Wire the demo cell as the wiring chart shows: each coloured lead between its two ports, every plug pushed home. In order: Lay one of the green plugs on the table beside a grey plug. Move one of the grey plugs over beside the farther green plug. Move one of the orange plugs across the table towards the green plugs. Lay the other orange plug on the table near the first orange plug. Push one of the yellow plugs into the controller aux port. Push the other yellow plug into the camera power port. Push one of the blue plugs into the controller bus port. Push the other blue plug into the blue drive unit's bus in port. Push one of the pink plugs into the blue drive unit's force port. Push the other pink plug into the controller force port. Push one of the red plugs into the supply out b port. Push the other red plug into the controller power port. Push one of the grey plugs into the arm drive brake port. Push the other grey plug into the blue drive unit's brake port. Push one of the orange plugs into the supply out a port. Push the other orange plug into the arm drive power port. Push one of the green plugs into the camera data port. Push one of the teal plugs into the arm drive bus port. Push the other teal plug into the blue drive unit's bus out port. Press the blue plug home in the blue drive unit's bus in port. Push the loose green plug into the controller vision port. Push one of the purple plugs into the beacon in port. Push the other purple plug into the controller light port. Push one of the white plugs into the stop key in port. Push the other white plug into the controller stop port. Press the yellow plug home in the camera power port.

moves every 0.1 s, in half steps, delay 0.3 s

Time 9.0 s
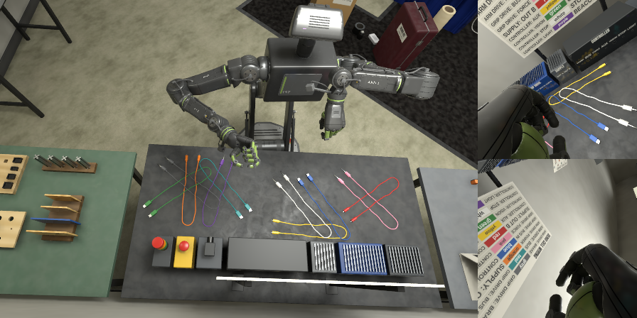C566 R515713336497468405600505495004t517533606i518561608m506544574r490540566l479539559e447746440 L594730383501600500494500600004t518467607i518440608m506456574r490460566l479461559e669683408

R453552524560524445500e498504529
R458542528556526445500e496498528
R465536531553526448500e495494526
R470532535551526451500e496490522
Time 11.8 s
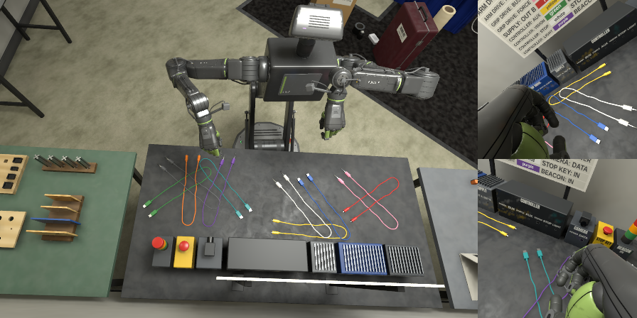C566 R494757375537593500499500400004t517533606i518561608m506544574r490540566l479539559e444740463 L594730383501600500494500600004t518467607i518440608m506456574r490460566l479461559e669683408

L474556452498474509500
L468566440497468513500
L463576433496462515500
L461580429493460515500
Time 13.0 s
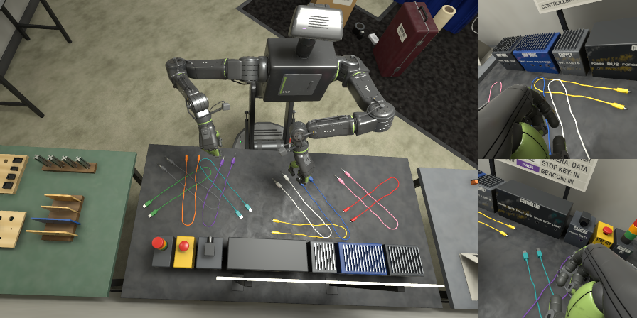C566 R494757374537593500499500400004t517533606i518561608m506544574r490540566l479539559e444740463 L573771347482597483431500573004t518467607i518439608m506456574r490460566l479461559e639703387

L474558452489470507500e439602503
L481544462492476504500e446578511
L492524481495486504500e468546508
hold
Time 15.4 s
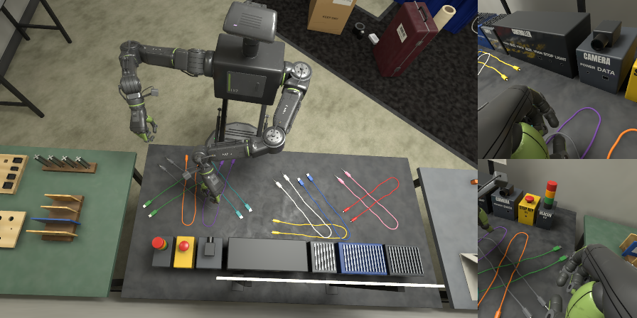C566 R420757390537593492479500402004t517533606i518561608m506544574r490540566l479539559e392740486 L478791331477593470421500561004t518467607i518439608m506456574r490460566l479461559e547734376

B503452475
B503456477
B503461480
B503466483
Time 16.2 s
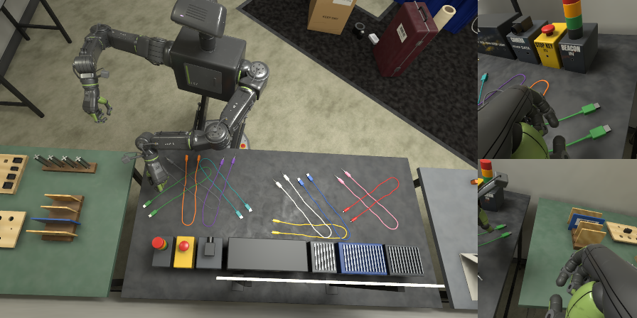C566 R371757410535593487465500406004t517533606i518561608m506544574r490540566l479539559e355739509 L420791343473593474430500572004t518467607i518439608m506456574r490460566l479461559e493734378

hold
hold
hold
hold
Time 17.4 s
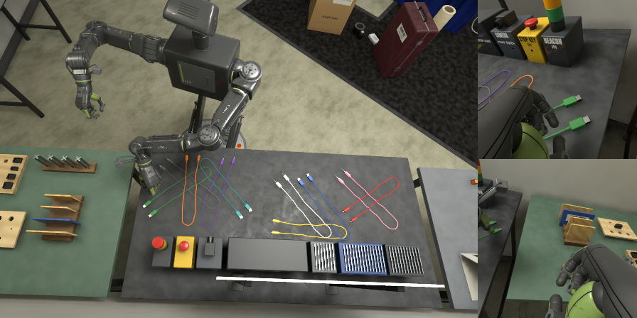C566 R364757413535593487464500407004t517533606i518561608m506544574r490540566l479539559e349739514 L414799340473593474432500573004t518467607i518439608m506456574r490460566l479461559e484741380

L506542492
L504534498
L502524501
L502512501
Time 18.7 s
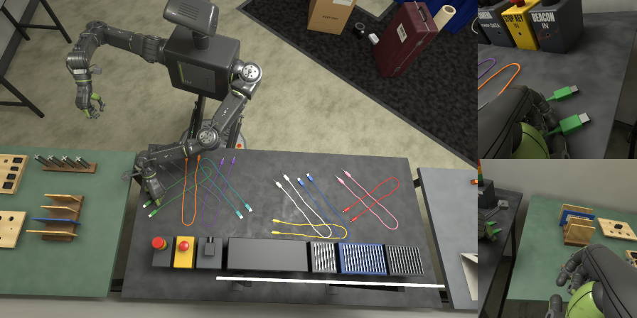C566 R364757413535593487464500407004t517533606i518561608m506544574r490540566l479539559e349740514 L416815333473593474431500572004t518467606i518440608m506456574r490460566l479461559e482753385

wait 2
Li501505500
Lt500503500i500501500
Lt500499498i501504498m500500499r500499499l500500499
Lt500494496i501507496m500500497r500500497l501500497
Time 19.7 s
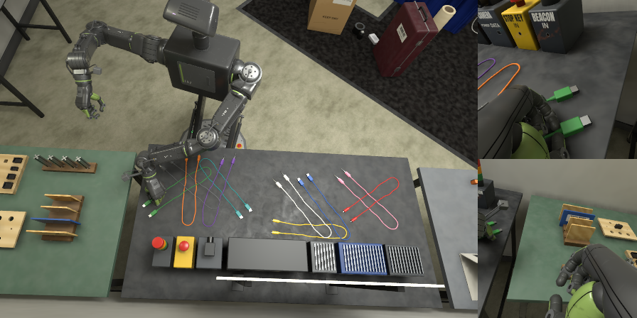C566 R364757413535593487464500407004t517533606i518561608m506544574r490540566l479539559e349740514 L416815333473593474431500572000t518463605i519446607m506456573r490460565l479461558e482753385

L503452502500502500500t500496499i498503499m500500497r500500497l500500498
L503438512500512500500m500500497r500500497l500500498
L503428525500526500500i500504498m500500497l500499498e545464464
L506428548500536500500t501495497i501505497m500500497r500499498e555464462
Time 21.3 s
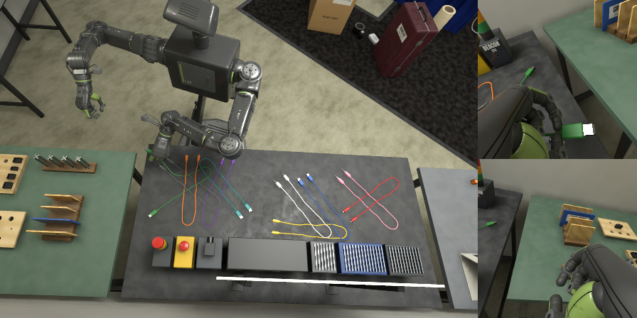C566 R364757413535593487464500407004t517533606i518561608m506544574r490540566l479539559e349740514 L417796385463593504513501599000t517462606i522448608m506455563r490457556l478458551e505744372

L502546504t502492496i501507496
L502530501500502500500t502493497
Lt501495497i500505497
L503500502m500500501
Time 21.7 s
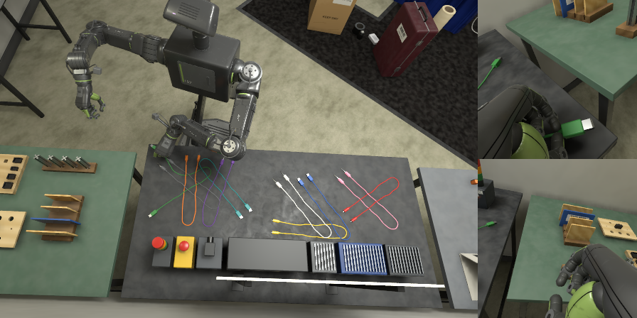C566 R364757413535593487464500407004t517533606i518561608m506544574r490540566l479539559e349739514 L418809394465593513535500594000t517463607i519447608m506455562r490457556l478458551e508751373

hold
Lr500500501l500500501
Lt502495498i501503498m500500501r500501501
Lt501499499i500499499m500499504r500500503
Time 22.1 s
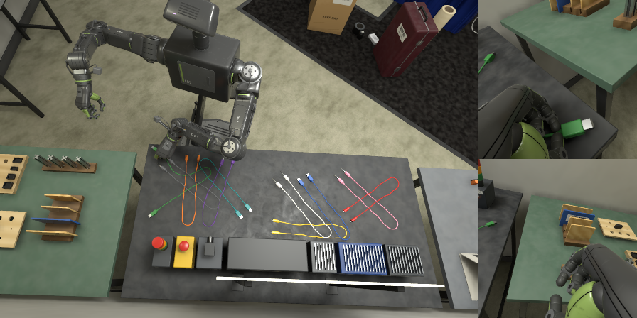C566 R364757413535593487464500407004t517533606i518561608m506544574r490540566l479539559e349739514 L418815395465593514537500593000t517463607i519447608m506455562r490457556l478458551e508753374

Lt501503500i499494499m500501509r500501504l500501504
Lt501504500i499492500r500502508l501502505
Lt501505501i499493500m500500503r500502506
Lt500503500m500500502r500501504
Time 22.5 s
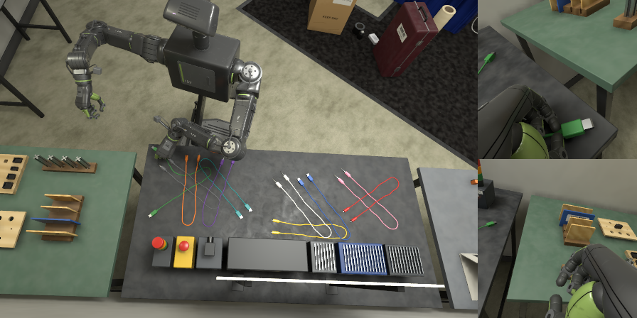C566 R364757413535593487464500407004t517533606i518561608m506544574r490540566l479539559e349739514 L418815395465593514537500593000t517463606i519447608m506455564r490457557l478458552e508753374

Lt500501500i500499500m500500502r500500502l500500502
Lm500500502
Li500501500m500500502l500500502
hold
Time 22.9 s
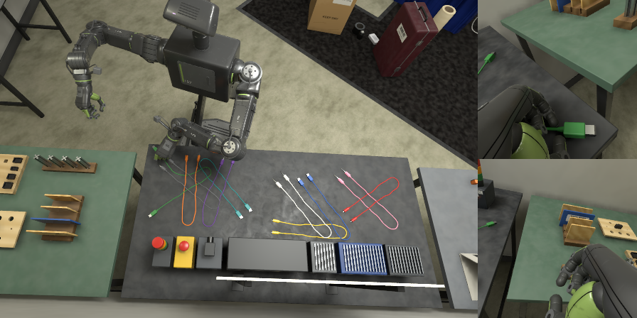C566 R364757413535593487464500407004t517533606i518561608m506544574r490540566l479539559e349739514 L418815395465593514537500593005t518467607i518438608m506456571r490459564l479460557e508753374

L502490501
L502476501
L504456498500502500500
L506436495500506500500e505458486
L514420483500512500500e524438478
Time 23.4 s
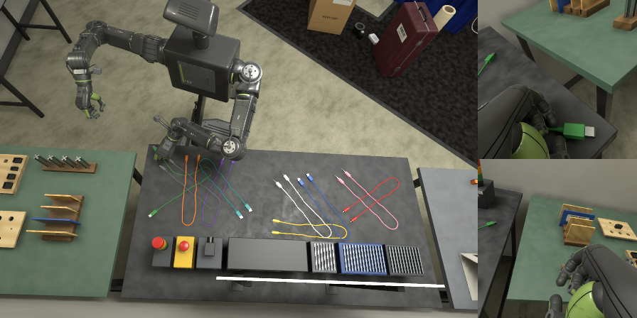C566 R364757413535593487464500407004t517533606i518561608m506544574r490540566l479539559e349739514 L418814395465593514537500593005t518467606i518439608m507456574r490459566l478460559e508753374

L524412463500518500500e552426475
L539430439500522500500e580430479
L554462418502524501500
L556502415502524501500
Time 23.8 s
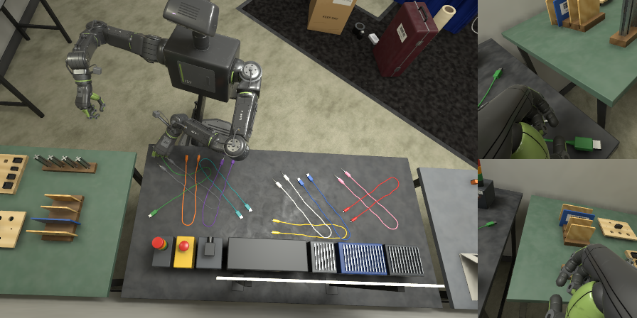C566 R364757413535593487464500407004t517533606i518561608m506544574r490540566l479539559e349739514 L420799392466593515543500590005t518467606i518439608m507456574r490459566l478460559e511744371

L548538426500522500500
L531560451500518500500
L516566477e512526504
L508550493e502528504
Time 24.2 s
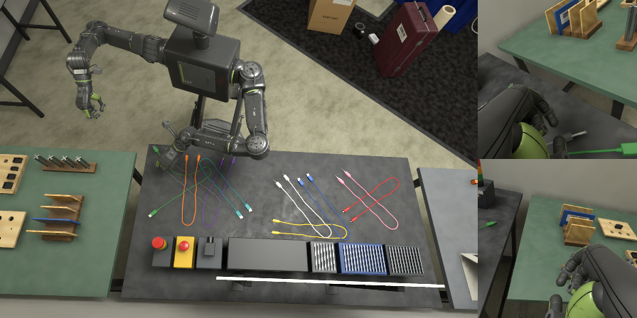C566 R364757413535593487464500407004t517533606i518561608m506544574r490540566l479539559e349740514 L430795375469593522558500582005t518467606i518439608m507456574r490459566l478460559e530733368

L504522501e500518503
Le502506501
hold
hold
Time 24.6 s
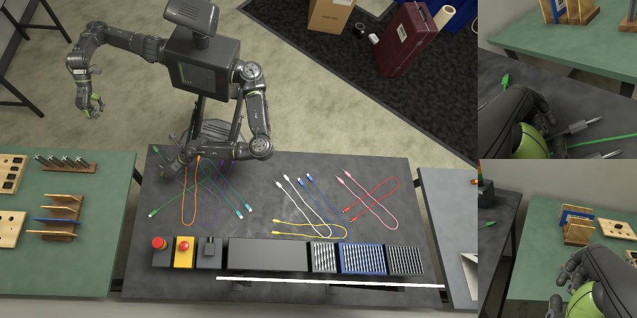C566 R364757413535593487464500407004t517533606i518561608m506544574r490540566l479539559e349740514 L433807371471593524563499578005t518467606i518439608m507456574r490459566l478460559e535738369

L481502511t500504500i500496500
L462510519499502502500
L457520522
L464528520e455524503
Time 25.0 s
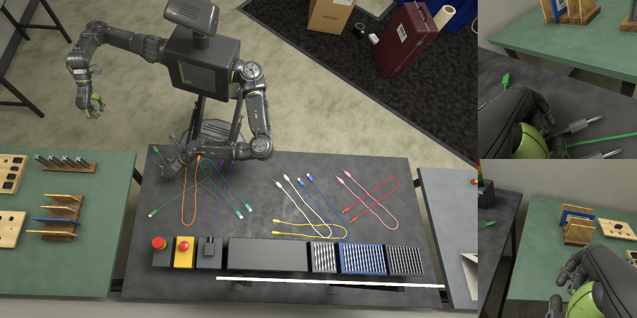C566 R364757413535593487464500407004t517533606i518561608m506544574r490540566l479539559e349740514 L433807371471593524562500578005t518467606i518439608m507456574r490459566l478460559e535739369

L477530513500500500500
L492526507
L500514503
hold
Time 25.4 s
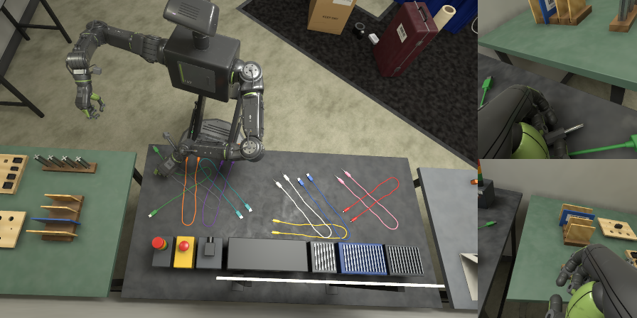C566 R364757413535593487464500407004t517533606i518561608m506544574r490540566l479539559e349740514 L424812375471593524563500577011t518471606i518435608m506456574r490459566l478460559e526744369

L504504501
hold
Lt500495500i500505500
hold
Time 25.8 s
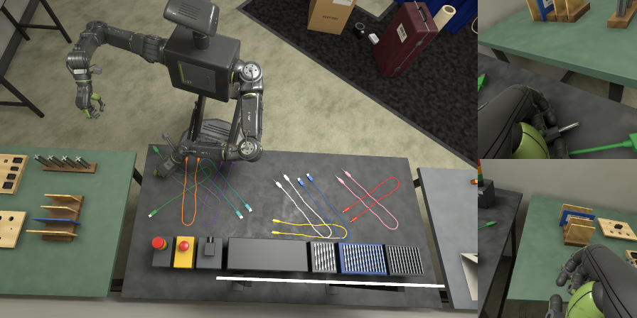C566 R364757413535593487464500407004t517533606i518561608m506544574r490540566l479539559e349740514 L423814375471593524563500577011t518471606i518435608m507456573r490459566l478460559e525746370

Li500505500
Lt500498500i501505500
L504502501t500503500i500501500
Lt500499498i500503498m499500500r500500499
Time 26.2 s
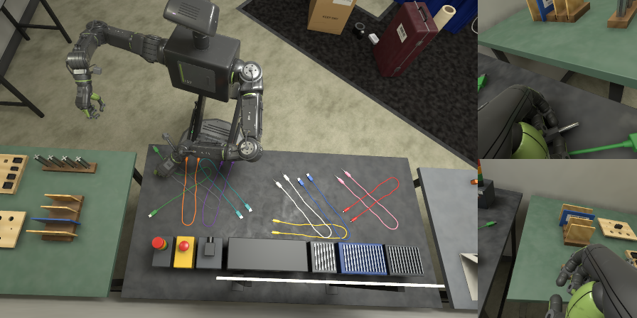C566 R364757413535593487464500407004t517533606i518561608m506544574r490540566l479539559e349739514 L423815375471593524563500577005t518467607i518439608m507456573r490459566l478460559e525746370

Lt501495497i501506496m500500497r500500497l501500498
Lt501492496i502509495
Lm500500497r500500497l501499497
L500496503i501508497m500500497r500500497
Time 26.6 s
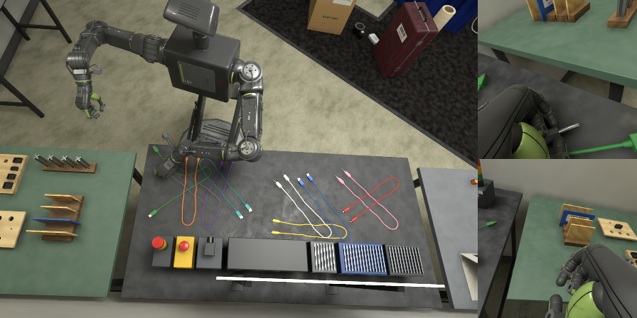C566 R364757413535593487464500407004t517533606i518561608m506544574r490540566l479539559e349739514 L423815375471593524563500577005t517468606i518441608m506456572r490459565l478460559e524746370

L495492504t500494498i501507497m500500497l500500498
L485492506t500497499i501505498m500500497r500500497l500500498
L481496508m500500497l500500498
L483500509m500500497r500499497l500499498
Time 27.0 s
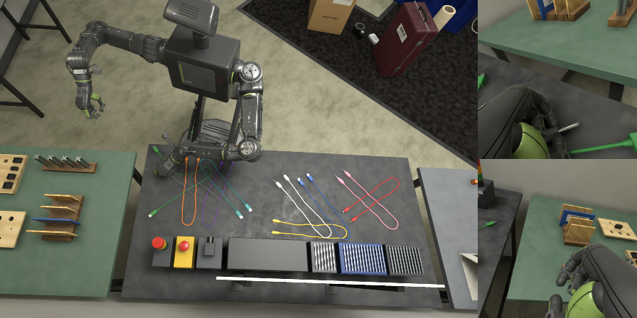C566 R364757413535593487464500407004t517533606i518561608m506544574r490540566l479539559e349740514 L423815375471593524563500578003t518466606i518441608m506456568r490459562l479460556e524746370

L488500506m500499498l500499498
L493500502l500499498
L499498502r500499499
hold
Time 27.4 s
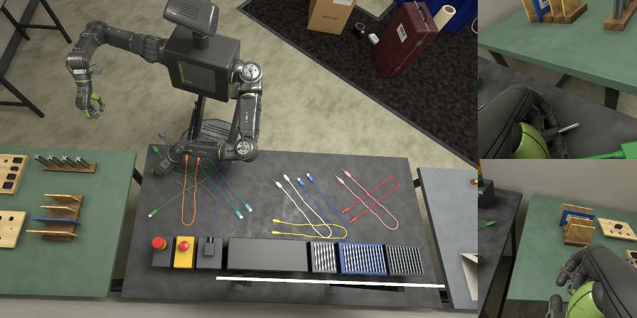C566 R364757413535593487464500407004t517533606i518561608m506544574r490540566l479539559e349740514 L419815377471593524563500577003t518467606i519441608m506456564r490459558l478459553e521747370

hold
Lt500498499i500504498
Lt500499500i500501500
Lt500501500i500499500
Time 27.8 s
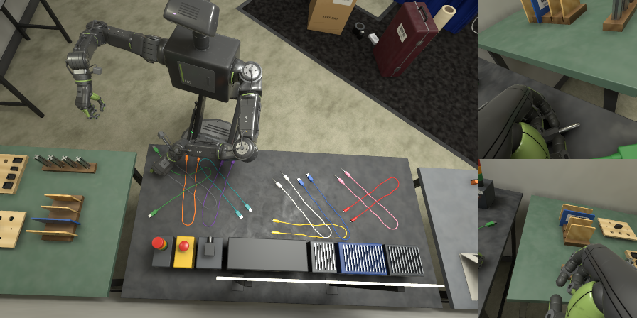C566 R364757413535593487464500407004t517533606i518561608m506544574r490540566l479539559e349740514 L418815377471593524563500577003t518467606i519441608m506455564r490458557l478458552e520747370

Lt500504500i500497500
Lt500505500i500496499
hold
Lt500501500i500497500m500501503r500501502l500501502
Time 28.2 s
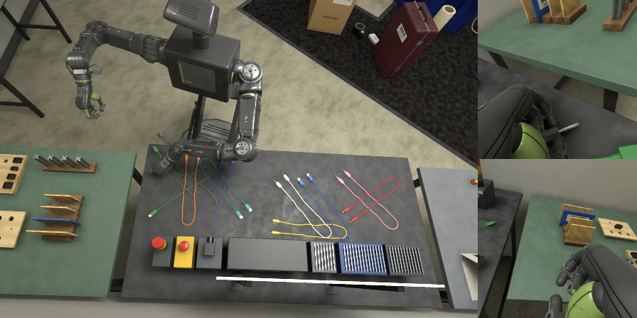C566 R364757413535593487464500407004t517533606i518561608m506544574r490540566l479539559e349740514 L418815377471593524563500577005t518467606i518440608m506455564r490458557l478458552e520747370

Lm500500506r500503503l500501504
L506498499i499499500m500500506r500501506l500501503
L517498488m500500506l501502503
L529498479m500501505r500500504l501502503
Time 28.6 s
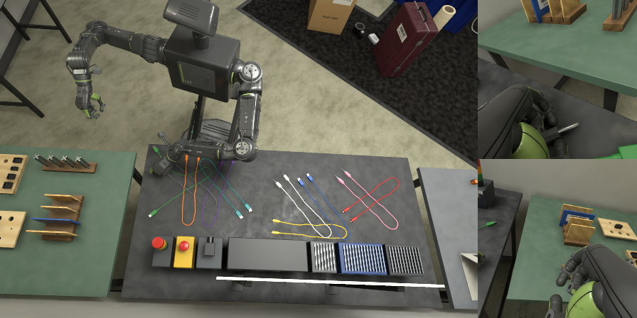C566 R364757413535593487464500407004t517533606i518561608m506544574r490540566l479539559e349740514 L418815377471593524563500577011t518472606i518436608m506456565r490459558l478459553e520747370

L529500479m500500502l501501504
L522502484m500500502r500500502
L511502493r500500502e504492498
Lt499500500
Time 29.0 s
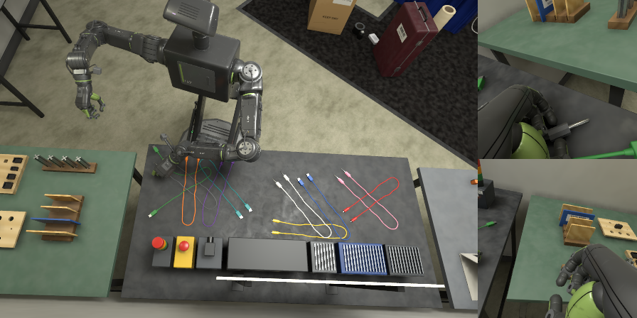C566 R364757413535593487464500407004t517533606i518561608m506544574r490540566l479539559e349740514 L422815374471593524563500578010t518471606i517435608m506457573r490460564l479461557e523747370

L502498501
hold
Lt500495500i501505500
hold
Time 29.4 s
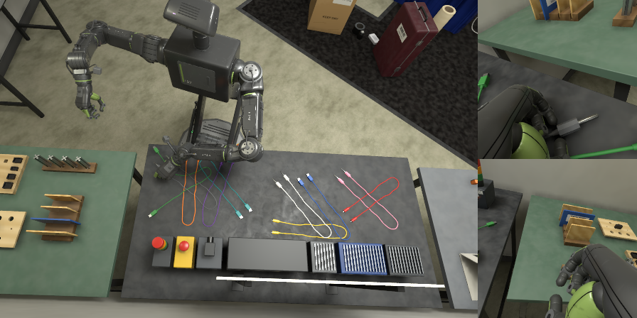C566 R364757413535593487464500407004t517533606i518561608m506544574r490540566l479539559e349739514 L424815372471593524563500577010t518471606i517435608m506456574r490460566l479461559e525745370

Li501505500
Li500505500
Li500505500
Lt500501499i500502499
Lt500497498i501504498m500500498r500500498l500500499
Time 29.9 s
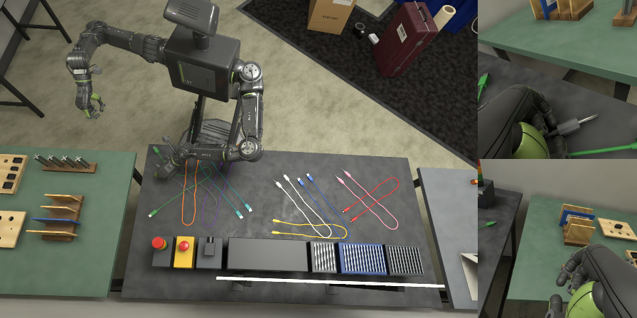C566 R364757413535593487464500407004t517533606i518561608m506544574r490540566l479539559e349739514 L424815372471593524563500577004t518467606i518440608m506456574r490460566l479461559e525745370

Lt500496498i501504498m500500497r500500497l500500497
Lm500500497l501500497
L502490501t500496499i500504499m500500497r500500497
L502482501m500500497r500500497l501499498
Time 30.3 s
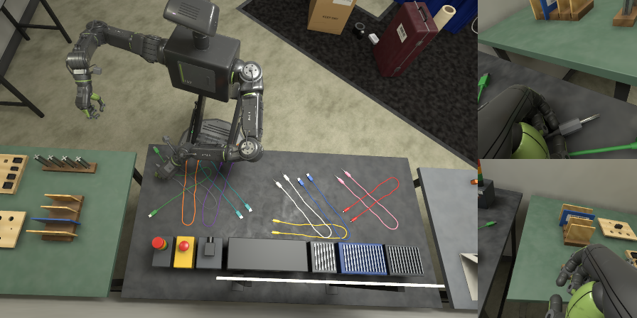C566 R364757413535593487464500407004t517533606i518561608m506544574r490540566l479539559e349739514 L424815372471593524563500578002t518467606i519443607m506456574r490460566l479461559e525745370

L503466500m500500497l500500498
L504450498500498500500t500497499i500503499m500500497r500500497l500500498
L505442491500486500500t500496499m500500497l500500498
L506442482500470500500i500503499m500500497r500500497l500499498e498476496
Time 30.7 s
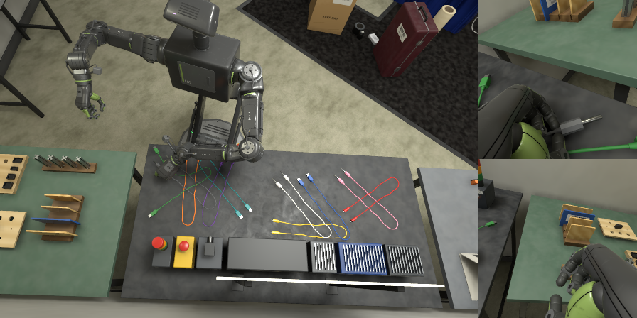C566 R364757413535593487464500407004t517533606i518561608m506544574r490540566l479539559e349739514 L424814372471593524563500577000t518464605i519446607m507456570r491460562l480461556e525745369

L508440463500458500500t501496498i501504498m500500497r499499498l500499498e495478496
L511442443500450500500t501495498i501505498e492478497
L515454425500446500500t500494497i501506497m500499498r500499499l500499499e487482497
L516466414500444500500t500493497i501506497r500499499e481488498
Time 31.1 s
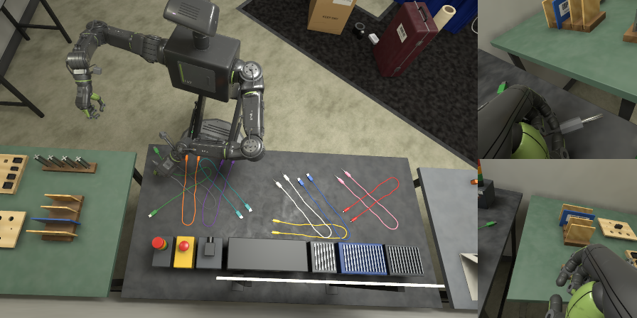C566 R364757413535593487464500407004t517533606i518561608m506544574r490540566l479539559e349739514 L424803370468593520554500584000t518463606i519446607m507456566r491460559l479460553e526739368

L519482411500444500500t500494497l500499499e477498500
L518492408500444500500t501493497i501506497r500499499l500499499e472500501
L518500408500444500500t501492496i502507496r500499499e460504502
L517510409500444500500t501491496i502508496e454510504
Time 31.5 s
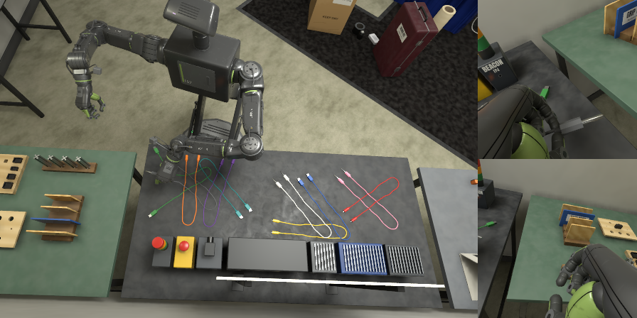C566 R364757413535593487464500407004t517533606i518561608m506544574r490540566l479539559e349740514 L427793354463593506517500599000t518463605i519447607m507455563r490459557l479459552e524735368

L516522414500444500500r499499499e445518508
L515536418498444499500e436526514
L512550436498448499500e430532519
L510560455500454500500i496507496r500499500
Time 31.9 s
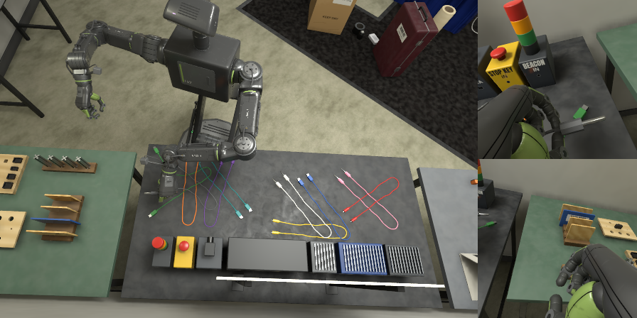C566 R364757413535593487464500407004t517533606i518561608m506544574r490540566l479539559e349739514 L430793333463593491475499597000t518462605i522447607m507455563r490458556l478458551e517736368

L508558473497464500500
L504554488497476500500
L502546497500488500500i501509495
L503534500t502493497i501508496
